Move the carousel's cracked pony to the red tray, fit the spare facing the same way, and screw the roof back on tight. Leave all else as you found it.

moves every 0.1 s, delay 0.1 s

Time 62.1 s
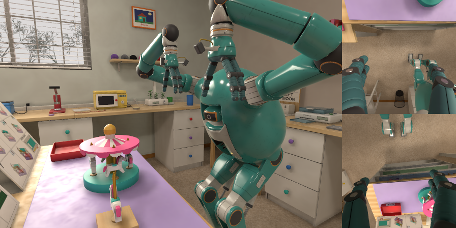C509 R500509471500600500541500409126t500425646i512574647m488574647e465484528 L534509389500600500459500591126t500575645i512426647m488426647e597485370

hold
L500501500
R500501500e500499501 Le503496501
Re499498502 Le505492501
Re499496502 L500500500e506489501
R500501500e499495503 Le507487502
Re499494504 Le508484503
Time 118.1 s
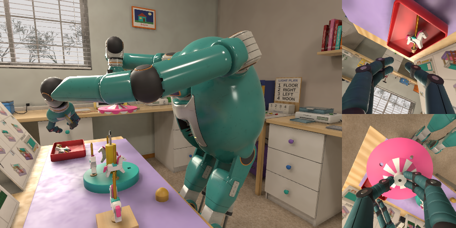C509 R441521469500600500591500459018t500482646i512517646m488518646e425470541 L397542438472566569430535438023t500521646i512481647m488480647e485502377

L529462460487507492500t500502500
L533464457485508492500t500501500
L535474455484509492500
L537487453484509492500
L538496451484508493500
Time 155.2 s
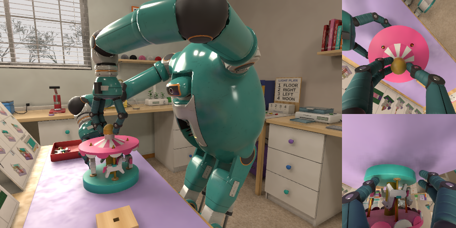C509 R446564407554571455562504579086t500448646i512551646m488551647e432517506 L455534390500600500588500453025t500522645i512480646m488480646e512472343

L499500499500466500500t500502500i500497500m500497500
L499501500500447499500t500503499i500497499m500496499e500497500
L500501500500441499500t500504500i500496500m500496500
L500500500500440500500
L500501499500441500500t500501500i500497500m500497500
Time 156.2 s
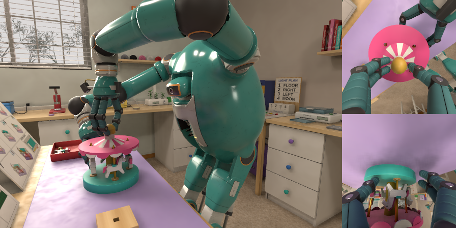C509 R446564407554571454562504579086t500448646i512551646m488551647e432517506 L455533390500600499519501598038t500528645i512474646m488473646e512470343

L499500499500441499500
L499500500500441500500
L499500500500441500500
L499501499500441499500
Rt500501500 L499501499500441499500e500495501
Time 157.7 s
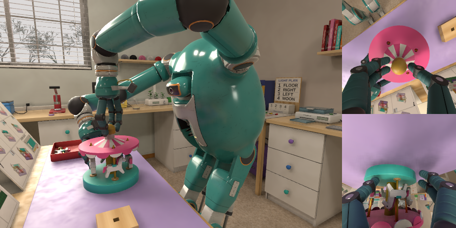C509 R446564407554571455562504579086t500448646i512551646m488551647e432517506 L455534390500600500499499400038t500528645i512473646m488473646e512467343

L500500499500455500500t500496500i500504500m500504500e501494500
hold
L499500500501497500500t500496500i500504500m500504500
Lt500496500i500504500m500504500
L499501499500501500500t500501500i500504500m500504500
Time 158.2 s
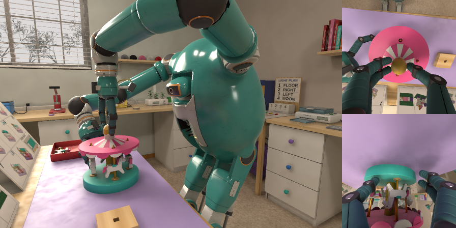C509 R446564407554571454562504579086t500448646i512551646m488551647e432517506 L455533390500600500547500412031t500525645i512477646m488477646e512465343

Lt500501500i500504500m500504500
Li500501500m500499500
Lt500489497i500505498m500506498
L500501499500504500500t500480493i500513495m500513495
L499501499500524500500t500477491i500516494m500517494
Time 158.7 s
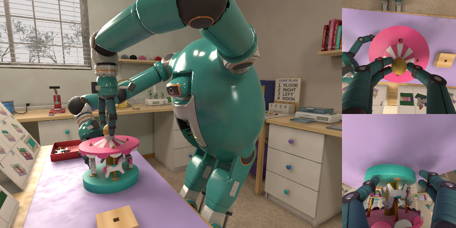C509 R446564407554571454562504579086t500448646i512551646m488551647e432517506 L455533390500600500546500411027t500524645i512480646m488479646e512465343

L499500499500546500500t500483494i500512496m500514496
L499500500500557500500i500512496
L499500500500558500500t500481493i500514495m500516495
L499500500500558500500t500478492i500516495m500517494
L499500500500559500500t500476490i500518494m500519493e500500500
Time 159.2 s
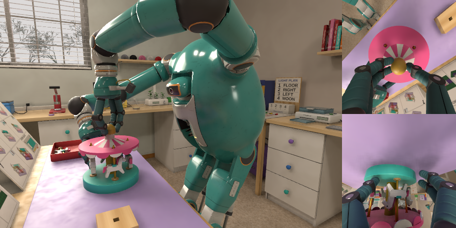C509 R446564407554571454562504579085t500448646i512551646m488551647e432517506 L455534390500600500460500408025t500522645i512481646m488480646e512467343

Rt500500499 L499500500500559500500i500517494
L500500500500559500500
L500500500500559500500
Rt500500501 L500500500500558500500
L500500500500558500500e501500499
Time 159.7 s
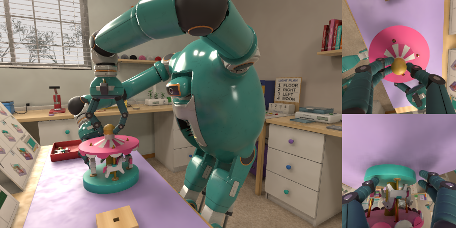C509 R446564407554571455562504579086t500448644i512551646m488551647e432517506 L455534390500600499400500504025t500522645i512482646m488480646e512469343

L500500500501559500500
L500500500500559500500
L501500500500558500500
L501500500500558500500e501500499
L501500499500559500500
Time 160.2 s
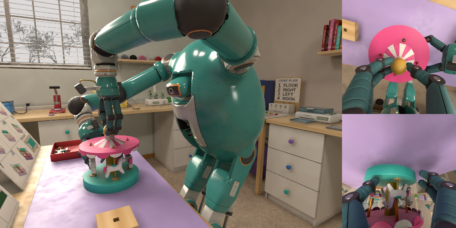C509 R446564407554571455562504579085t500448645i512551646m488551647e432517506 L455534390500600499458501591024t500522645i512481646m488480646e512470343

L501500499500559500500
L501500499501558500500
L500500499501558500500e502500499
Rt500501501 L500500499500558500500
L500500499500559500500
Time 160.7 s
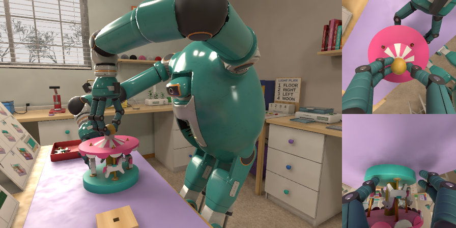C509 R446564407554571455562504579086t500448645i512551646m488551647e432517506 L455534390500600500561500579024t500522645i512481646m488480646e512471343

L500500499500559500500
L500500499500558500500e501500499
L500500499500558500500
L500500499500559500500
L499500499500555500500t500482493i500513495m500514495
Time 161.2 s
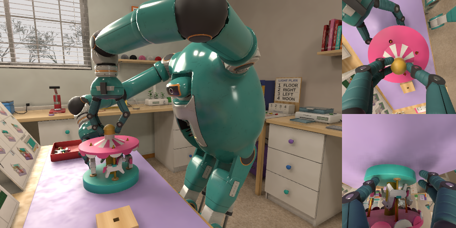C509 R446564407554571454562504579086t500448646i512551646m488551647e432517506 L455534390500600499600500493024t500522645i512481646m488480646e512472343

L499500499500536500500t500494498i500505499m500505499
L499500499500512500500t500501500i500499500m500499500
L499500499500481500500t500502500i500498500m500498500e501496500
L499501499500455500500t500503500i500497500m500497500
L499501499500443500500t500503500i500496500m500496500
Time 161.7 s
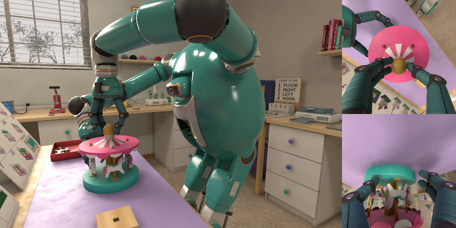C509 R446564407554571454562504579085t500448646i512551646m488551647e432517506 L455533390500600499596500472029t500525645i512479646m488478646e512472343

L500501499501441499500t500503500
L500500499501440500500t500501500i500496500m500497500e501497500
L500500500500440500500t500501500i500497500m500498500
L500500500500441499500i500497500m500498500
L499501500500441499500
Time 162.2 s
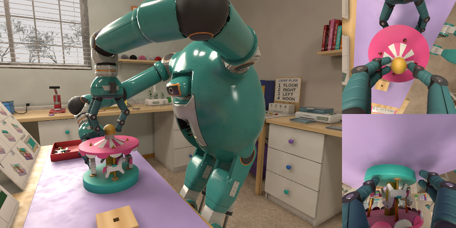C509 R446564407554571454562504579085t500448646i512551646m488551647e432517506 L455533390500600500568500573036t500528645i512475646m488474647e513471343

L499501499500441500500e500496500
L500501499500441500500
Rt500501500 L500500500500441500500
L499500500500441500500
L499500500500441500500
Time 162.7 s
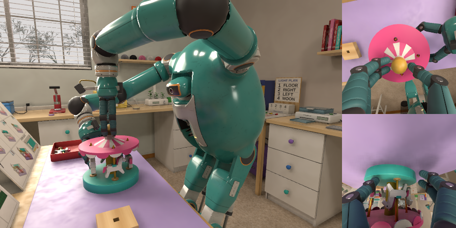C509 R446564407554571454562504579085t500448646i512551646m488551647e432517506 L455534390500600500465500594038t500528645i512473646m488473647e512470343

L499501500500441499500e500496500
L499501499500441499500
L499500499500440500500
L500500499500440500500
L500500500500441500500
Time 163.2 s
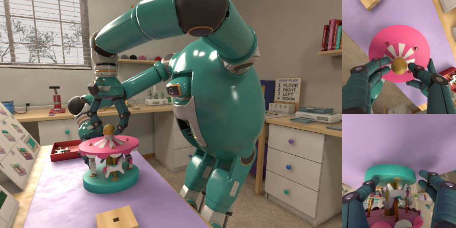C509 R446564407554571454562504579086t500448645i512551646m488551647e432517506 L455534390500600500401500510038t500528645i512473646m488473647e512469343

L499501500500441499500e499496501
L499501499500441499500
L499500499500441500500
L500500500500445500500t500496500i500504500m500504500
L499500500500468500500m500505500
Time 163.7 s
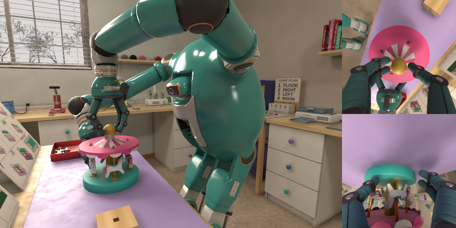C509 R446564407554571455562504579086t500448645i512551646m488551647e432517506 L455534390500600500446499416038t500528645i512473646m488473647e512468343

Lt500496500i500504500m500505500
L499501500500501500500t500501500i500504500m500505500
L500501500t500501500i500504500m500505500
Li500504500m500505500
Li500504500m500505500
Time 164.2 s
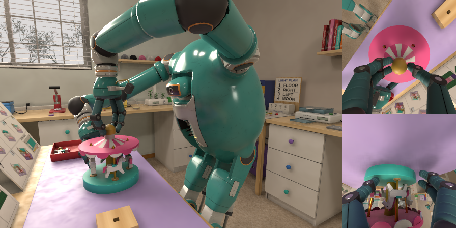C509 R446564407554571454562504579086t500448645i512551646m488551647e432517506 L455534390500600499460499408030t500526645i512479646m488480647e512468343

L499500499500504500500i500504500m500499500
L499500499500524500500i500500501m500501500
L499501499500545500500t500490497i500506498m500508497e500499500
L499501499500555500500t500481494i500513495m500515495
L500501499500557500500t500475490i500520492m500520492
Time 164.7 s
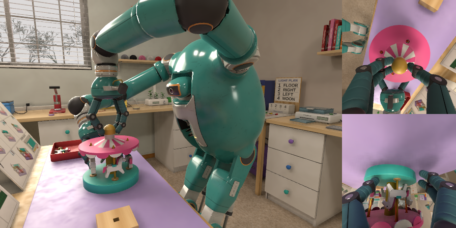C509 R446564407554571454562504579086t500448645i512551646m488551647e432517506 L455534390500600500424500435026t500524645i512481647m488482647e512468343

L500500499500558500500m500520492
L499500499500558500500t500476490i500520492m500521492
L499500499500558500500e500500500
L499500500500558500500
L499500500500558500500
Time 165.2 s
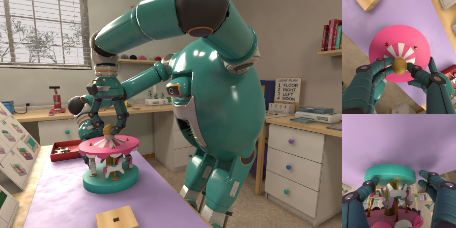C509 R446564407554571455562504579086t500448645i512551646m488551647e432517506 L455534390500600500407500536024t500523645i512482646m488483646e512469343

L499500500501558500500
L499500500501558501500
L500500500500557501500e501499500
L500500500500557500500
L499500500500558500500
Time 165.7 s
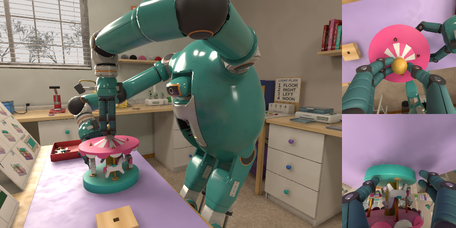C509 R446564407554571455562504579085t500448645i512551646m488551647e432517506 L455534390500600499498501600024t500523645i512482646m488483646e512470343

L500500500501558500500
L500500500501554500500
L500500500500534500500
hold
L500500500500502500500
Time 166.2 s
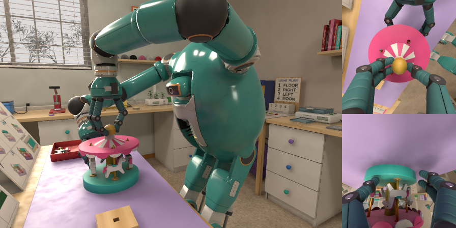C509 R446564407554571455562504579085t500448645i512551646m488551647e432517506 L455534390500600499565501576024t500523645i512482646m488483646e512472343

hold
L500500500500503500500
L500500500500518500500e500497500
L500500500501535500500
L500500500501543500500
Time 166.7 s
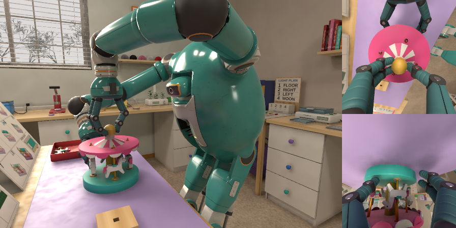C509 R446564407554571454562504579085t500448645i512551646m488551647e432517506 L455534390500600499578501562024t500523645i512482646m488483646e512471343

L500500500500541500500
L500500500500526500500
L500500500500510500500
hold
Rt500500501
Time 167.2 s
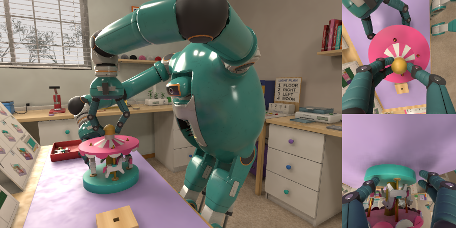C509 R446564407554571454562504579085t500448645i512551646m488551647e432517506 L455534390499600500598501520024t500523645i512482646m488483646e512472342

L500500500500503499500
L500500500500512499500
L500500500500520500500
L500500500500516500500
hold
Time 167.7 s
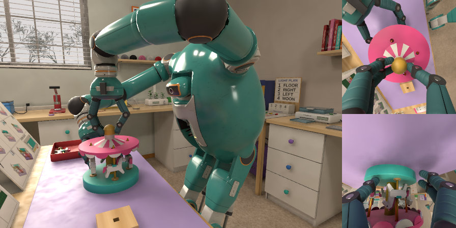C509 R446564407554571454562504579085t500448646i512551646m488551647e432517506 L455534390500600499600500502024t500523645i512481646m488483646e512472343

hold
Lt500482493i500516494m500515494
L500499501t500494498i500506498m500505498
R500505502 Lt500501500i500499500m500499500
R500501502 L500498501
R500493502 L500493501t500502500i500499500m500498500
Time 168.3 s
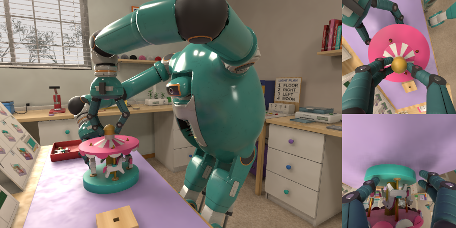C509 R446564407554571455562503579086t500448646i512551646m488551647e432517506 L455534390500600499600500499026t500524645i512480647m488482647e512472343

R498485503t500501500 L500486501t500503500i500498500m500498500
R493475506e492484503 L502477500500499500500t500508500i500490500m500488500e503485500
R487472510t500496499i500504500m500505500e490482507 L505472498500497500500t500517500i500483499m500480499e506482499
R482469514t500490499i500510500m500510500 L514470493500490500500t500523501i500476500m500474500
R479467517 L526471487500482499500t500527501i500473500m500472500
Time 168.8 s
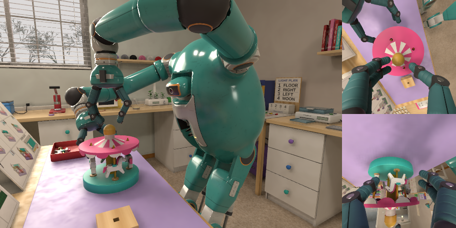C509 R443554410554572456562501579086t500448646i512551646m488551647e429511508 L456524390500600499600500501044t500533645i512471647m488472647e514467342

R475463519 L536472483500476500500t500522500i500475500m500475500
R473462521 L541474481501473500500
R474464520 L539476481501474499500
R478469517e494480509 L533480484500477499500
R486481511 L522488490500484499500
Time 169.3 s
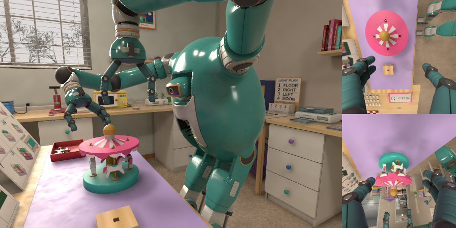C509 R430535420554572456562501578104t500439645i512560647m488560647e424501515 L474509381499600500591501542104t500561646i512440647m488440647e534458336

R493490506 L511494495500492499500
L503498498
L500499499
L500500500
hold
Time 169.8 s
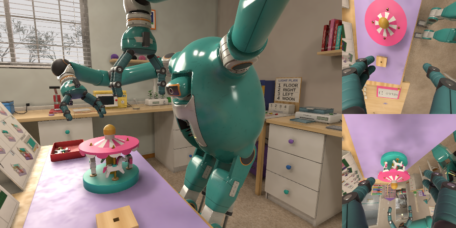C509 R425529424555572457562500579105t500439645i512560647m488560647e423497517 L480505378500600500583500556105t500562646i512440647m488439647e541455335

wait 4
L500500501
hold
R499500500
hold
hold
hold
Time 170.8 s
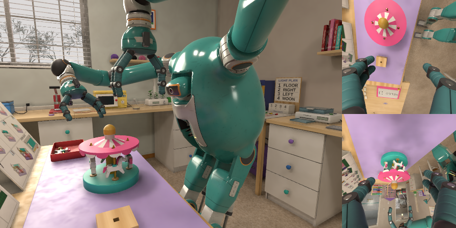C509 R425529423555572457562500579105t500439645i512560647m488560647e423497517 L481505378500600500583500556105t500562646i512440647m488439647e541455335

hold
hold
hold
hold
hold
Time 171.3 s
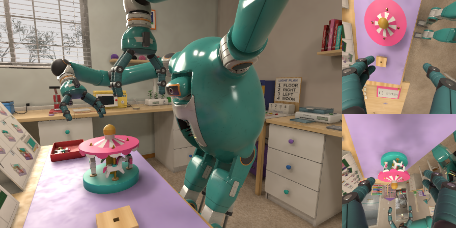C509 R425529423555572457562500579105t500439645i512560647m488560647e423497517 L481505378500600500583500556105t500562646i512440647m488439647e541455335

hold
hold
hold
hold
hold
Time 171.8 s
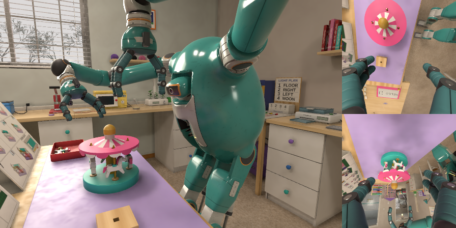C509 R425529423555572457562500579105t500439645i512560647m488560647e423497517 L481505378500600500583500556105t500562646i512440647m488439647e541455335

done
